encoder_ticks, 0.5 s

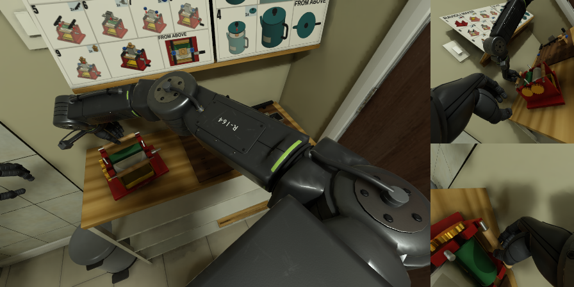R joints 89 -2 -111 45 73 -72 46, 653 -41 126, -21 -36 -91, 97 0 -23, 10, tips 13 27 104, 17 50 105, 3 50 105, -10 44 102, -23 45 92. L joints 75 62 -86 95 133 -30 -59, 568 185 199, 23 -39 -89, -45 77 -46, 20, tips 12 -23 104, 18 -56 105, 3 -55 105, -10 -56 102, -23 -58 92. Torso joints 742. Base. Head -38 50. Camera 116 -46 608, 51 -40 -76, -62 -79 0
3061,2023,781,2562,2874,1233,2573,10,13,27,104,17,50,105,3,50,105,-10,44,102,-23,45,92,2904,2753,1070,3131,3565,1706,1374,20,12,-23,104,18,-56,105,3,-55,105,-10,-56,102,-23,-58,92,742,0,0,2048,1615,2614

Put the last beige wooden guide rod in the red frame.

2999,2016,847,2529,2783,1228,2564,0,14,44,98,17,39,101,4,45,103,-10,44,102,-23,46,91,2901,2752,1071,3130,3566,1707,1371,20,12,-23,104,18,-56,105,3,-55,105,-10,-57,102,-23,-59,92,744,0,0,2048,1617,2613
